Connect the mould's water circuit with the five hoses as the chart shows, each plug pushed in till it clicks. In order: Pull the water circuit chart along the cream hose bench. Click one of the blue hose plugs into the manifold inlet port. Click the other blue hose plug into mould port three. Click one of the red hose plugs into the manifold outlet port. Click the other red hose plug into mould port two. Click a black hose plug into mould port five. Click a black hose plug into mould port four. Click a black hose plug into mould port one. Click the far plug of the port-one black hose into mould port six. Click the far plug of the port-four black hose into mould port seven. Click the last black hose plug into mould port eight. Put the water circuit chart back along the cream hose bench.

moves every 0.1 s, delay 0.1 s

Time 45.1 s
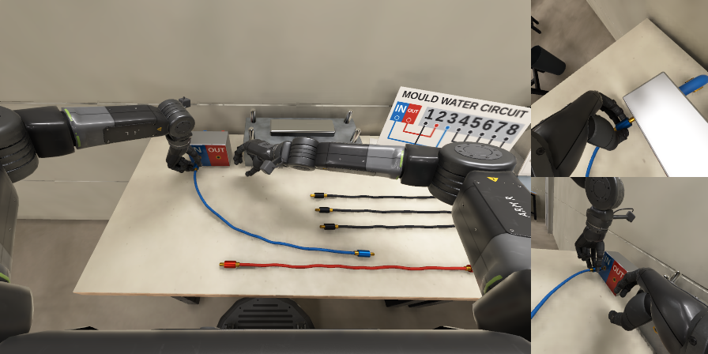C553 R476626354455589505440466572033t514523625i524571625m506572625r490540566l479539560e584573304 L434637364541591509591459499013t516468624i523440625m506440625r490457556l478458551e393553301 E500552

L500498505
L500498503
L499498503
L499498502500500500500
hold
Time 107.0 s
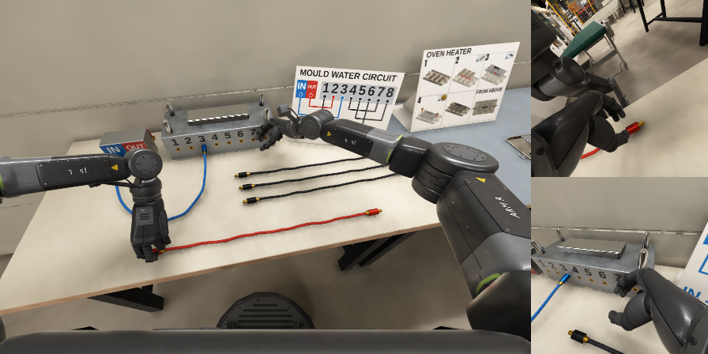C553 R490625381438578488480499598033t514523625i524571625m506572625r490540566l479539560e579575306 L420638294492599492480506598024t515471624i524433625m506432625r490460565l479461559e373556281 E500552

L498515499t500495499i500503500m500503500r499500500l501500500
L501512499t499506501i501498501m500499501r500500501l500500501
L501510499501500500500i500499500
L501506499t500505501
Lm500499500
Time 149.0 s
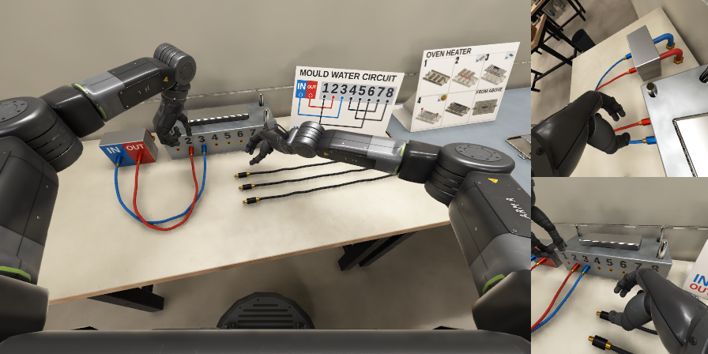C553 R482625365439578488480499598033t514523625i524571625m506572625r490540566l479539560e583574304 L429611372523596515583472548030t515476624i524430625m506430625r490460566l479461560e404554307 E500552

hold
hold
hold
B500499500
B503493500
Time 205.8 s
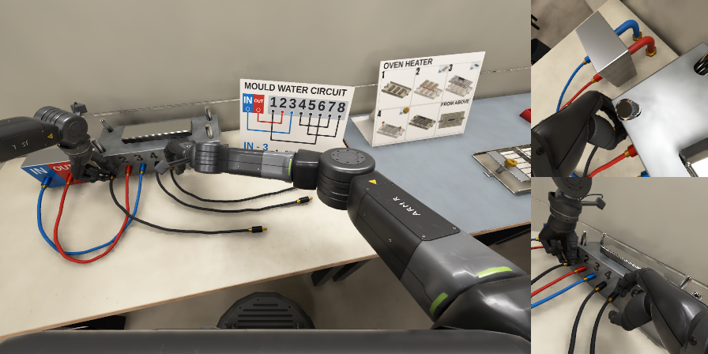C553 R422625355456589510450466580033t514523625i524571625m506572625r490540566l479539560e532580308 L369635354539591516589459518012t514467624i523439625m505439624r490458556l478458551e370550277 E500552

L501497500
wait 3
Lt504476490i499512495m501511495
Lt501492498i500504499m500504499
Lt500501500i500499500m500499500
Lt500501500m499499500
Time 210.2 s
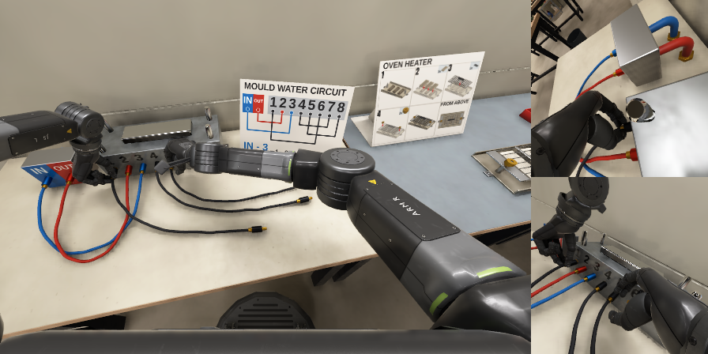C553 R422625355456589510450466579033t514523625i524571625m506572625r490540566l479539560e532580308 L369635350523596514584473548005t511467624i524446625m506446626r490460561l479460555e374550283 E500552

L503501505
L504500505t507479493i498512496m501513494l500499499
L504499504t507484496i499509497m502511495r500499500l500500501
Lt507489498i499507498m502509497r500499501
L502498505t506487497i498508497m500510496
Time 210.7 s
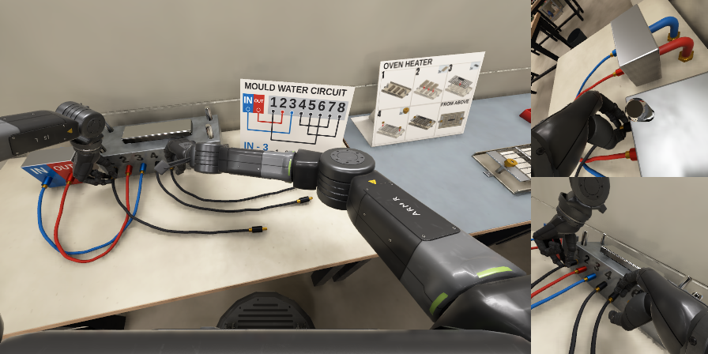C553 R422625355456589510450466579033t514523625i524571625m506572625r490540566l479539560e532580308 L369635350523596514584473548006t510467624i524446626m506445627r490459560l478460554e374550283 E500552

L502499504t506485496i498509497r500500501l501500501
L502500503t506484496i498510497m499511495
L503500499t506483495i498510496m500512494
L504499496t507481494i497511496
L505499496t506480494i497512496m499513494
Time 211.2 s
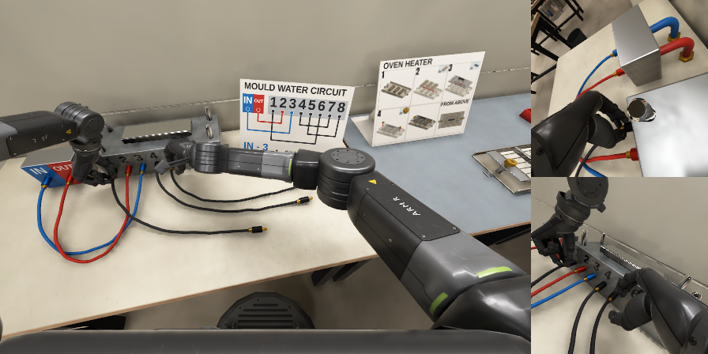C553 R422625355456589510450466580033t514523625i524571625m506572625r490540566l479539560e532580308 L369635349523596514584473548006t511467625i525447626m507446627r490459561l479460555e374549282 E500552

hold
Lt505485495i497507497m498508495r500501501l500500501
Lt504494498i498499498m499500497r500500502l500501502
L504500498t504500500i499495499m499493499l500502503
Lt504502500i499492499m499493498r500500502l500501503
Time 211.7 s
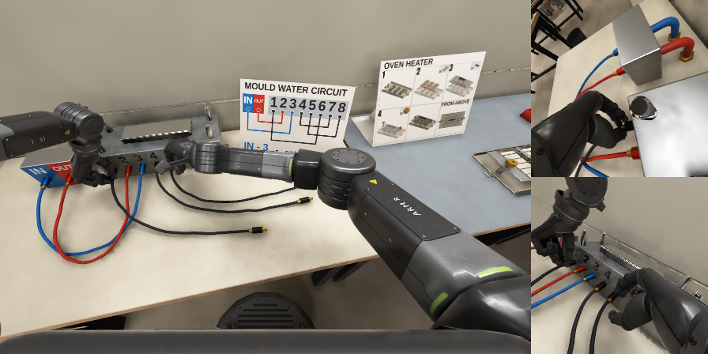C553 R423625355456589510450466580033t514523625i524571625m506572625r490540566l479539560e533580307 L370635348523596515584473548007t512466624i525443626m508443627r490459562l479461556e373549281 E500552

Li499495499m498495498r500500502
Lt503502500i499496499
Li499500500m500499500r500500502l500500501
Lt501504500i500498500m501498501
Lt501508500i500495501m501495501r500501501
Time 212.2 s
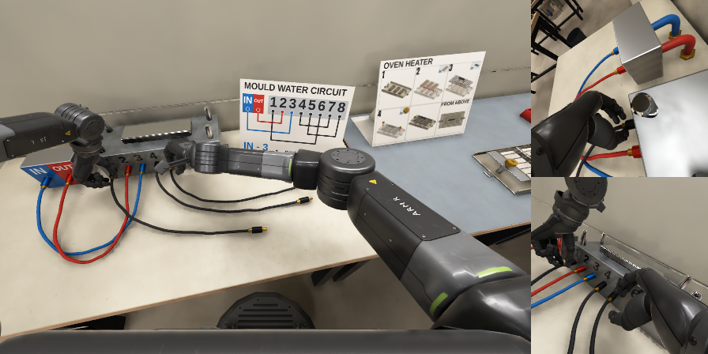C553 R422625355456589510450466580033t514523625i524571625m506572625r490540566l479539560e532580307 L370635348523596514584473548016t515469624i523437625m506437625r490459565l479461559e373549281 E500552

Lt501509500i500495500m500495500
Lt500505500
Lt499500500
Lt499498500
Lt499498500
L500495499
L500490499
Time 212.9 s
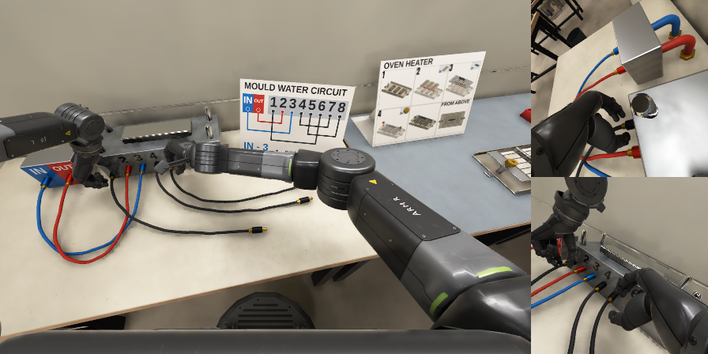C553 R422625355456589510450466580033t514523625i524571625m506572625r490540566l479539560e532580307 L370635348523596514584473548028t515475624i523432625m506432625r490460566l478461559e373549281 E500552

L501482501
L501477501e500490499
L501482501
hold
L501498499
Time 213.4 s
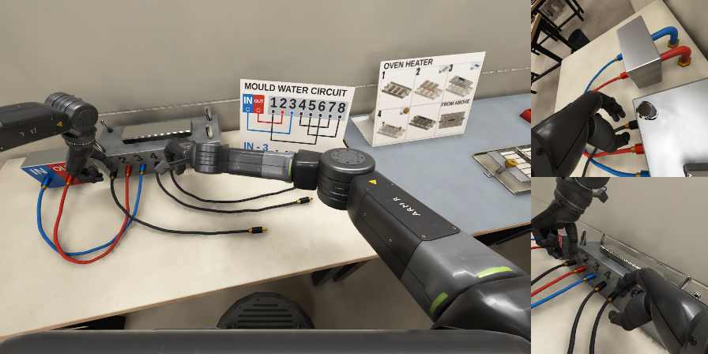C553 R422626355456589510450466580033t514523625i524571625m506572625r490540566l479539560e532580307 L370628349523596515584473548028t515475624i523432625m506432625r490460566l478461559e372546280 E500552

hold
hold
L503506496t500499500
L505514494
L504517494
L502513497
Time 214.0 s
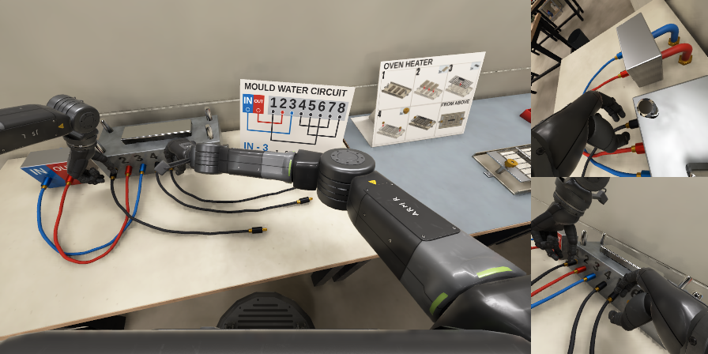C553 R422626355456589510450466580033t514523625i524571625m506572625r490540566l479539560e532580307 L370631348523596514584473548027t515474624i523432625m506432625r490460566l479461559e372547280 E500552

L501508499
L500504499
hold
hold
Lt500497500i500503500m500502500
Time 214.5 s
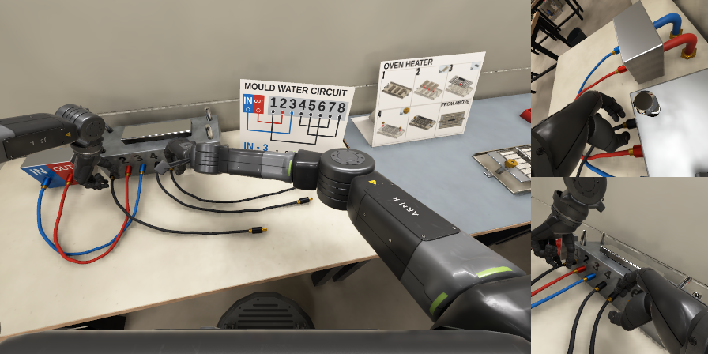C553 R422626355456589510450466580033t514523625i524571625m506572625r490540566l479539560e532580307 L371635347523596514584473548027t515474624i523432625m506432625r490460566l478461559e373549280 E500552

Lt500495500i500505500m500505500
hold
Lt500496500i500505500m500505500
Lt500496500i500505500m500505500
Lt500496500i500505500m500505500
Lt500496500i500505500m500505500
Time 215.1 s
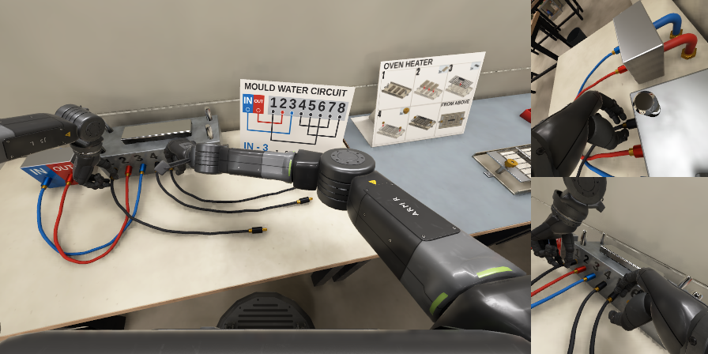C553 R422626355456589510450466580033t514523625i524571625m506572625r490540566l479539560e532580307 L370635347523596514584473548014t515468624i523439625m506439625r490460566l479461559e373549280 E500552

Lt500501500i500505500m500505500
Lt500501500i500505500m500506500
Lm500506500
Li500500499m500507499
L502498501t500497499i500501499m500503498
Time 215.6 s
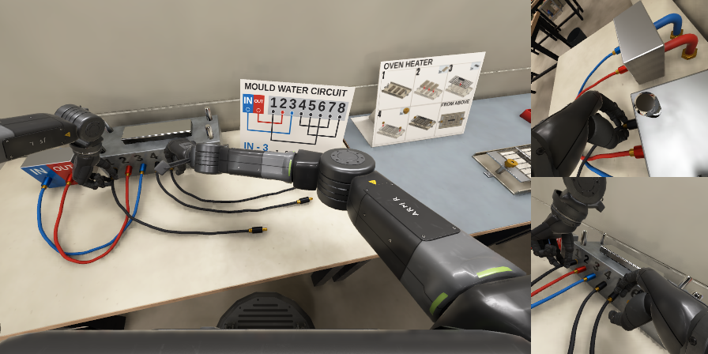C553 R422626355456589510450466580033t514523625i524571625m506572625r490540566l479539560e533580307 L370635347523596514584473548009t515469625i524445626m507444626r490460566l479461559e373549280 E500552

L501498503t501481494i498509497m499509495r500500499l500499499
L500497506t504466485i496517493m498516490r500500497l501500497
L499497507t506457477i495522490m498522487l501499497
L499496509i495521489r500500497
L498497510r500500497l501500498
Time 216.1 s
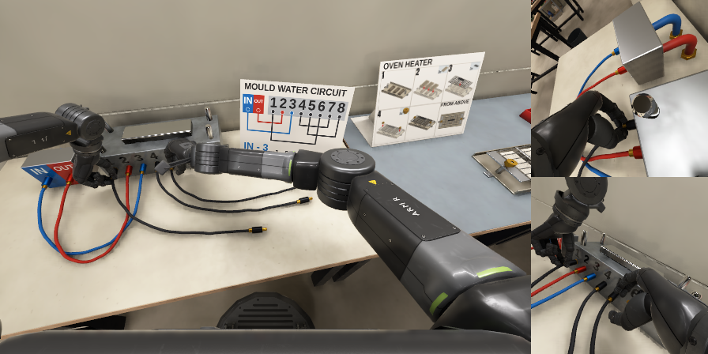C553 R422626355456589510450466580033t514523625i524571625m506572625r490540566l479539560e532580308 L370635348523596513584473548005t514466624i522447625m507446625r490460563l479461557e373549282 E500552

L498498509i495522489m498522487l500500498
L498500507t507458477r500500497l500500498
L499501507l500500498
L500502508r500499497l500499498
L502503508m498523487l500499498
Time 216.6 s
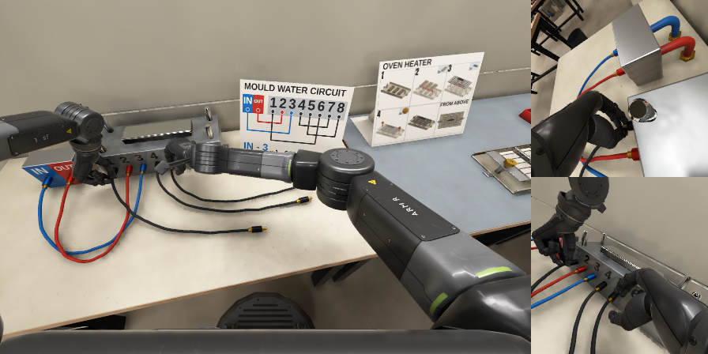C553 R422625355456589510450466579033t514523625i524571625m506572625r490540566l479539560e532580308 L369635350523596513584473548004t514466624i524448625m506446626r491460559l479460554e374550284 E500552

hold
L503500508i494522489r499499499l500499498
L503499509
L502498509
L502498508t507457477i494522489m498523486r500499499
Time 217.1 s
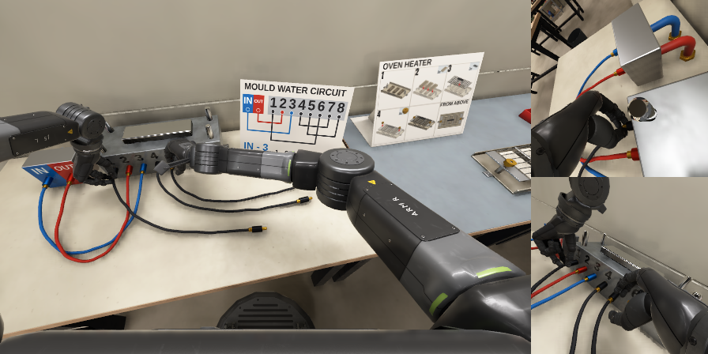C553 R422625355456589510450466579033t514523625i524571625m506572625r490540566l479539560e532580308 L369635350523596513584473548004t514466624i523448625m506446626r490458557l478459551e374550284 E500552

L502499507
L502500506
L503500502
L504499498
Lt506456476i493522489r500499499
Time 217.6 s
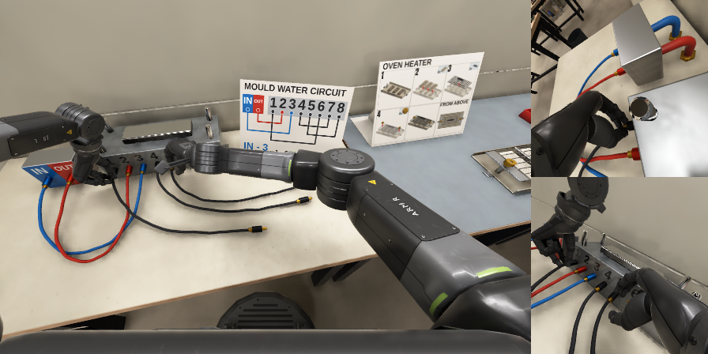C553 R422625355456589510450466579033t514523625i524571625m506572625r490540566l479539560e532580308 L369635349523596514584473548004t515466624i524448626m507446626r490458556l478459551e373550283 E500552

L504500499t506457478i493520490m497523486r500499500
Lt504465484i495515493m498516490r500500502l500501501
Lt502486495i499500499m499503496r500501503l501501503
Lt501500499i500490500m500494498r500502508l501502507
Lt501502500i501490500m501494499r500501505l500501505
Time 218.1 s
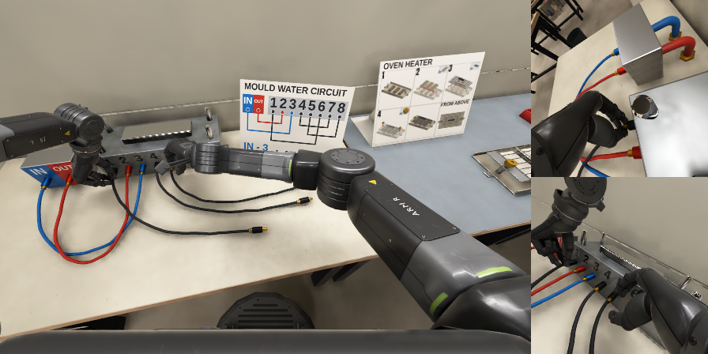C553 R422626355456589510450466580033t514523625i524571625m506572625r490540566l479539560e533580307 L370635348523596515584473548005t514465625i523447626m506445626r490458558l478460552e373549281 E500552

Lt501503500i500492499m500495499
Li499497499r500500502l500500502
Li499500500m500499500
Lt500503500i500498500m500497500
L501498499t500506500i500495500m500495500r500500502l500500502
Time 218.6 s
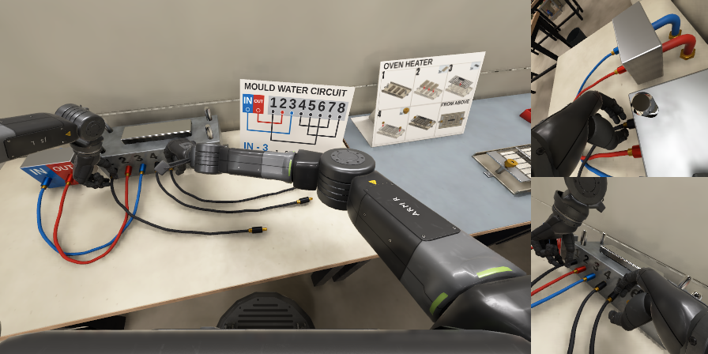C553 R422626355456589510450466580033t514523625i524571625m506572625r490540566l479539560e532580307 L370635348523596514584473548015t515468624i524437625m506438625r490459564l478461558e373549281 E500552

Li500495500r500501501
Lr500501501
hold
L501495499
L500490500
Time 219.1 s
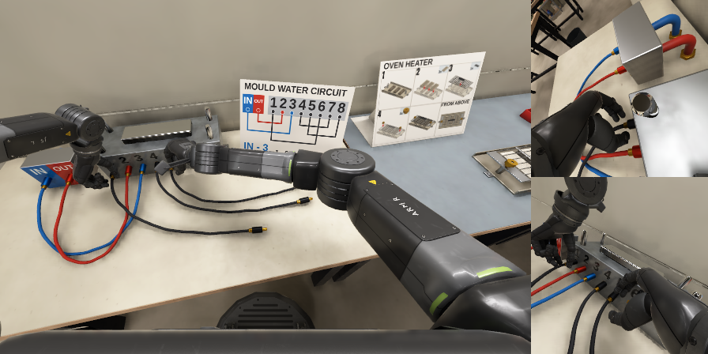C553 R422626355456589510450466580033t514523625i524571625m506572625r490540566l479539560e532580307 L370635348523596514584473548026t515474624i524433625m506433625r490460566l478461560e373549281 E500552

L500481501
L501476501
L502482501
hold
L501498499
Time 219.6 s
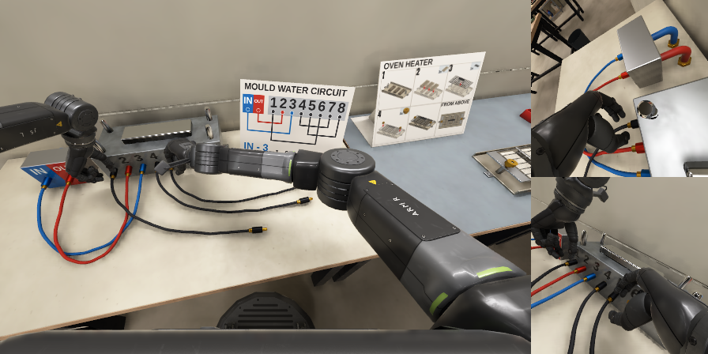C553 R422626355456589510450466580033t514523625i524571625m506572625r490540566l479539560e532580307 L370628349523596515584473548026t515474624i524433625m506433625r490460566l478461560e372547280 E500552

hold
hold
R508494499 L502494496t500501500i500499500m500499500
R517488499 L505490493500501500500t500502500i500498500m500498500
R530479499 L511487490501504501500
R540472498 L519487488501508502500t500502500
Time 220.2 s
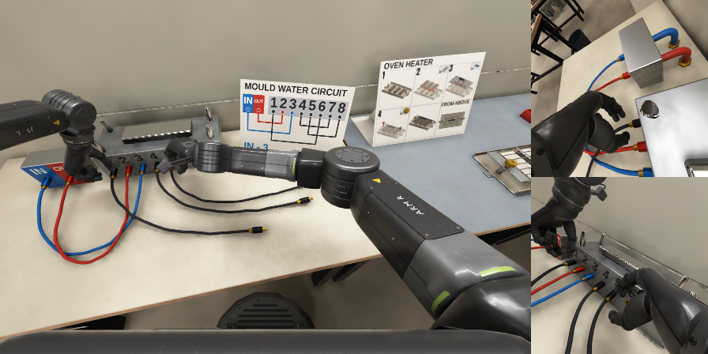C553 R425624355456589510450466580033t514523625i524571625m506572625r490540566l479539560e536579308 L371626348523596514584473547028t515474624i524432625m506432625r490460566l478461560e372546278 E500552

R547467498 L528491486502513502500e495492491
R550464498 L535495486502517502500
R550464498 L538499487502518503500
R550465498 L538500488503519503500
R544469498 L538501487503519503500
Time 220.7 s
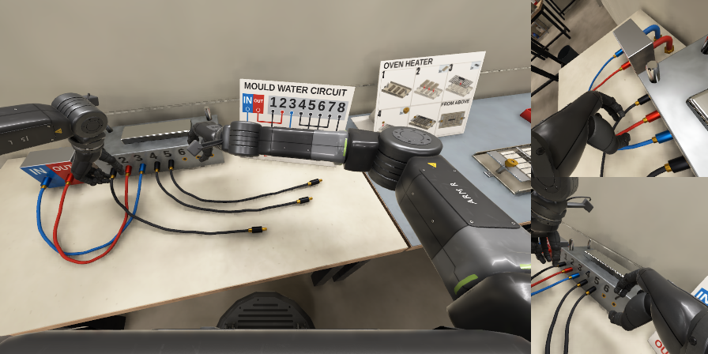C553 R447608354455589511450465580033t514523625i524571625m506572625r490540566l479539560e560570312 L384623342522597512593475526030t515476624i524431625m506431625r490460566l478461560e369542274 E500552

R537474499 L538500486502519502500
R524482499 L538500486502519503500
R514490499 L538501487502519503500
R505495499 L539501487503519503500
L539501487503519502500
